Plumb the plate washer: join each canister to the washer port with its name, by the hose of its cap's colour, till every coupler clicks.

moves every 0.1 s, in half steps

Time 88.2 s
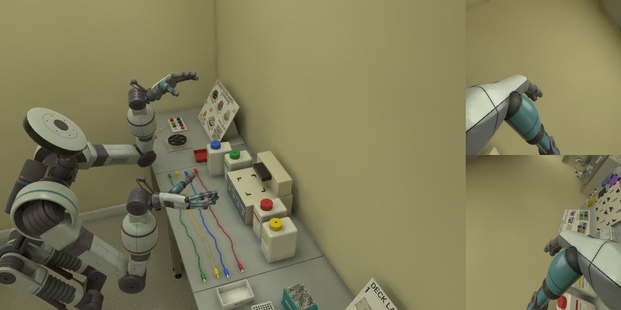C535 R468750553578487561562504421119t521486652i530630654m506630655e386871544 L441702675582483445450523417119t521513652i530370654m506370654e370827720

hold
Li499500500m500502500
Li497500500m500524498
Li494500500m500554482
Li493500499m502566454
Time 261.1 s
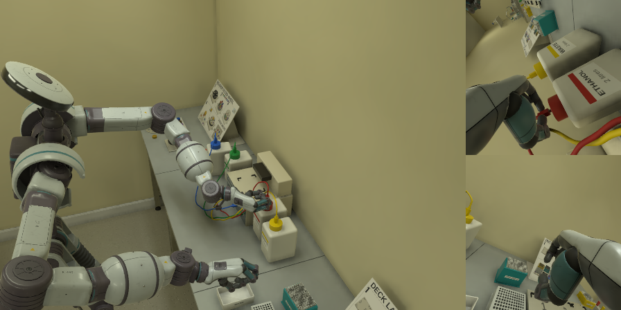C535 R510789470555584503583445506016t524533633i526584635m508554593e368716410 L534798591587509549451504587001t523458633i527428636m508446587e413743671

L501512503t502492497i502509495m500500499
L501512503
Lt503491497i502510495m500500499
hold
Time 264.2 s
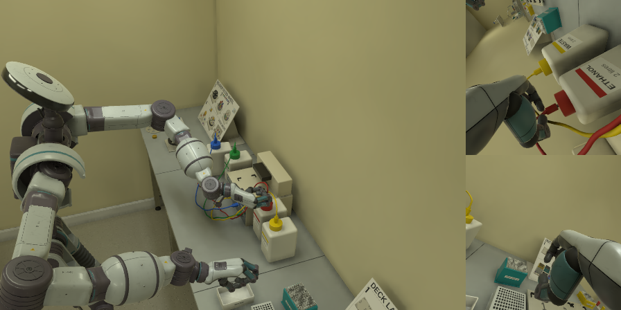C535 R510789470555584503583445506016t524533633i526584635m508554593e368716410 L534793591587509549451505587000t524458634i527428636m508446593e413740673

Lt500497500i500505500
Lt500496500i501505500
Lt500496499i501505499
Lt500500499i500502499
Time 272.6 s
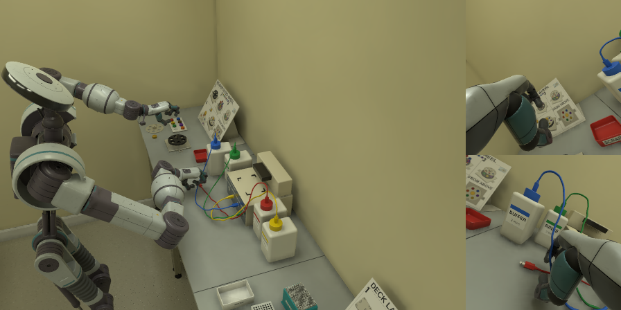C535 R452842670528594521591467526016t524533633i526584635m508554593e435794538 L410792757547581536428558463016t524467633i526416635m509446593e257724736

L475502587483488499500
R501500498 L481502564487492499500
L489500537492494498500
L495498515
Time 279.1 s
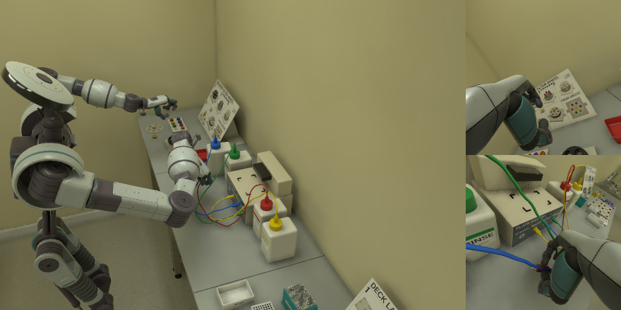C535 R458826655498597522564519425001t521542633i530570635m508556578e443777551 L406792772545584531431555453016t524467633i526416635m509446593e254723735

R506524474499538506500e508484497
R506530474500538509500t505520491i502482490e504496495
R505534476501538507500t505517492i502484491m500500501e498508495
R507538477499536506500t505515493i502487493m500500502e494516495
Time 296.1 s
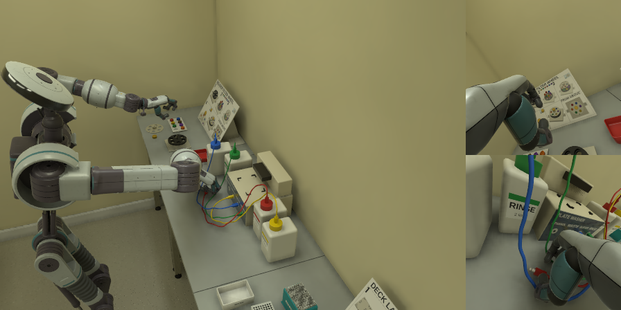C535 R465848663503599510595500469016t524533633i526584635m509555593e450747563 L406792772545584531431555453016t524467633i526416635m509446593e254723735

R517516497
R513516495
R513514495500500500500
R508508497
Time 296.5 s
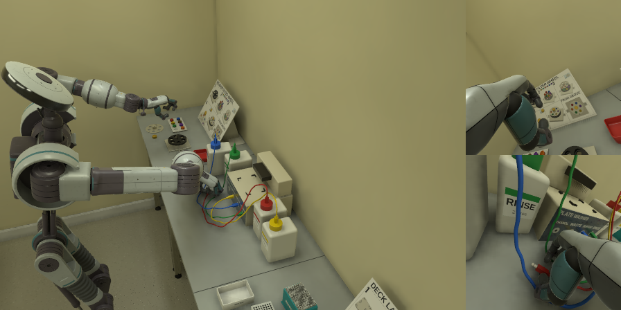C535 R468850663503599510595500469016t524533633i526583635m509555593e450749562 L406792772545584531431555453016t524467633i526416635m509446593e254723735

hold
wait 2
Rt499500500
Rt499504500i500497500
Rt500505500i501495500
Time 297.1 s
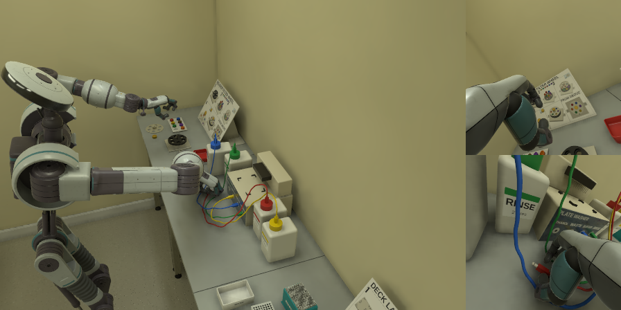C535 R468850663503599510595500469014t524534633i526582635m509555593e450749562 L406792772545584531431555453016t524467633i526416635m509446593e254723735

hold
Ri500495500
Ri500495500
Rt500501500
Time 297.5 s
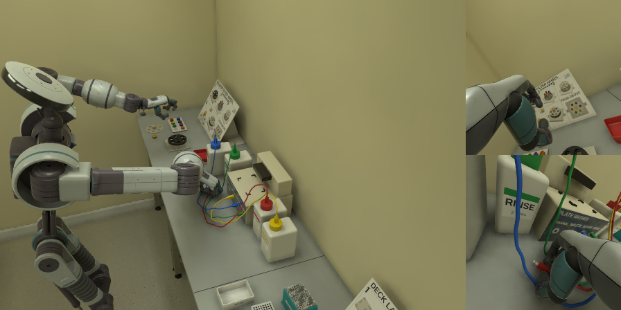C535 R468850662503599510595500469008t524537633i526577635m509555593e450749562 L406792771545584531431555453016t524467633i526416635m509446593e254723735

Rt500502500i501495500
Rt500503500i501495500
Rt500504500i501495500
Rt500503499i500497499
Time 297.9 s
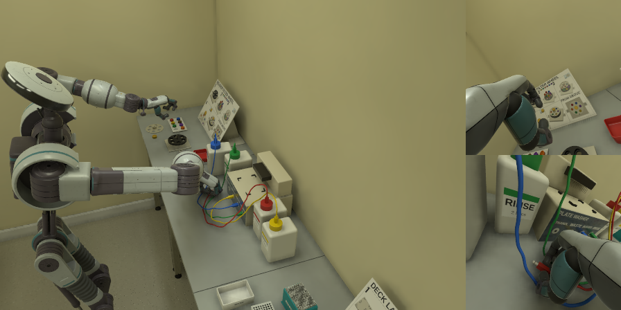C535 R468850662503599510595500469005t524539634i527574636m509555593e450749562 L406792771545584531431555453016t524467633i526416635m509446593e254723735

Rt501511495i502490495m500500497
Rt501510495m500499496
Rt501506497i501494497m500500496
Rt500503499i500497499m500500497
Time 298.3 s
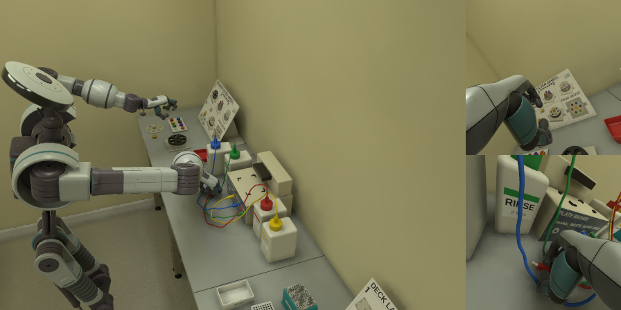C535 R468850662503599510595500469002t524541632i527572635m509554588e450749562 L406792771545584531431555453016t524467633i526416635m509446593e254723735

hold
hold
hold
R498506499
Rm500500501
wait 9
R496500500
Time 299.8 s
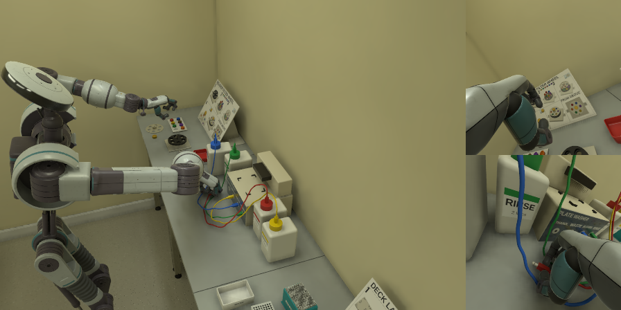C535 R468850662503599510595500469003t524540633i527573635m509554588e450749562 L406792772545584531431555453016t524467633i526416635m509446593e254723735

R492494503
R487492505
R484488506
R481488507
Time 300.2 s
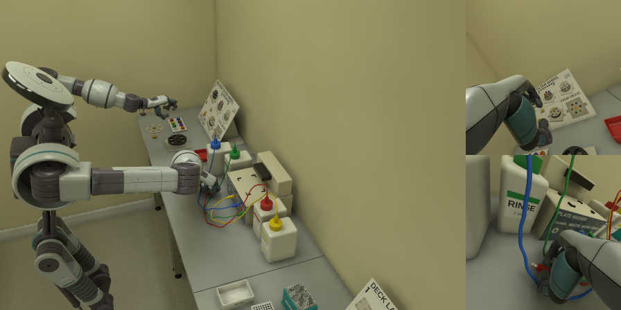C535 R465848663503599511595500469002t524541633i527572635m509554588e450748562 L406792772545584531431555453016t524467633i526416635m509446593e254723735

R481490507i501496499
R487496505t501504499i501495498
Rt501505499
Rt501506498i501494497m500500499
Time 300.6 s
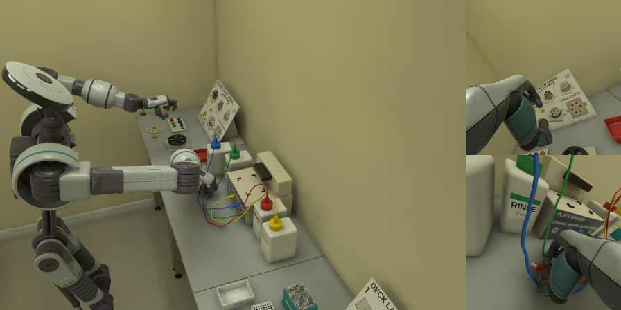C535 R463847664503599510595500469002t524541633i528572635m509554588e450748563 L406792772545584531431555453016t524467633i526416635m509446593e254723735

hold
Rt501507497i501493497
hold
Rt501509497i501492496m500500499
hold
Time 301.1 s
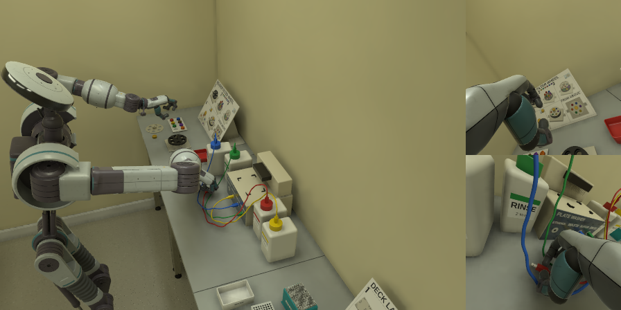C535 R463847664503599510595500469001t524541633i528571636m509554587e450748563 L406792772545584531431555453016t524467633i526416635m509446593e254723735

R499498497t501510496i501490495m500500498
R498484495500508500500
R497466492500518500500t501511495i502489495e503484504
R498454490500524500500e502480505
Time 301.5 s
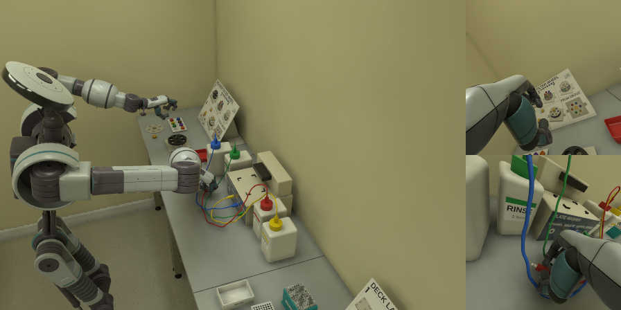C535 R463844663504599511593501463001t524542634i527571636m509554585e450746563 L406792772545584531431555453016t524467633i526416635m509446593e254723735

R496454489498524499500t502512494i503488493m500500499e502482505
R496456489497524501500e502486505
R496462489497520501500t502513494i502487493m500500498e502488505
R499476493498512499500
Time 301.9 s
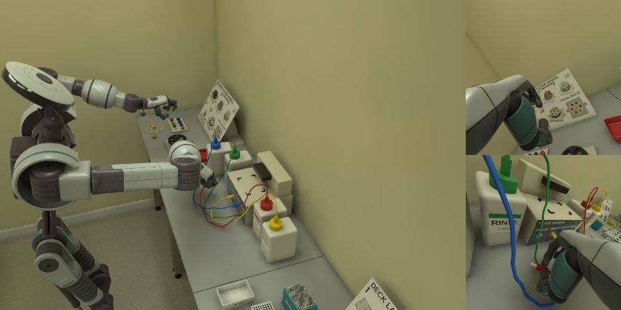C535 R462835661505599510586501448000t525542634i529571636m509555584e451743563 L406792772545584531431555453016t524467633i526416635m509446593e254723735

Rt501514493i501486492
hold
R500502500499500502500t502516492i503485491m500501499
hold
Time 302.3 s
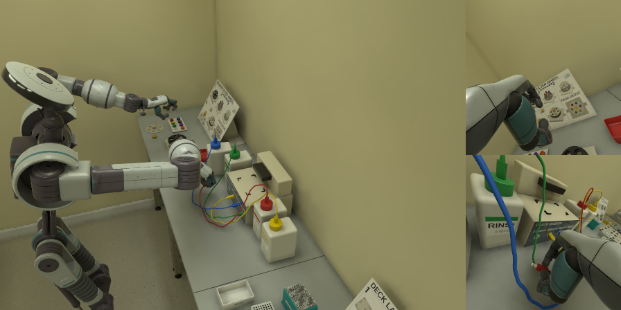C535 R462834661505599509585500447001t524542634i527571636m509555583e451743564 L406792772545584531431555453016t524467633i526416635m509446593e254723735

R500500500
Rt502517492i503484490m500500499
hold
Rt502518491i503483489m500500499
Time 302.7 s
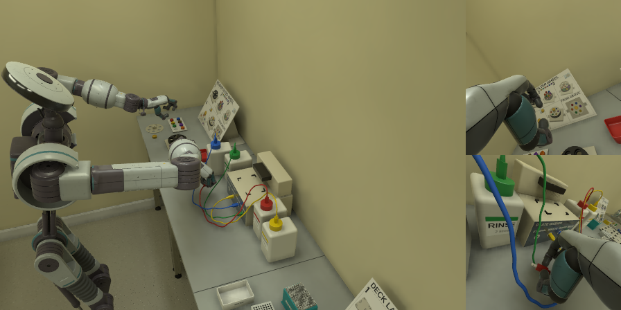C535 R462834660505599509585501447001t524542634i527571636m509555582e451743564 L406792772545584531431555453016t524467633i526416635m509446593e254723735

hold
R500500500500502500500t502519490i503482488m500500499
R498498495502508501500
R496496489503516504500t502520489i503481487m500500498
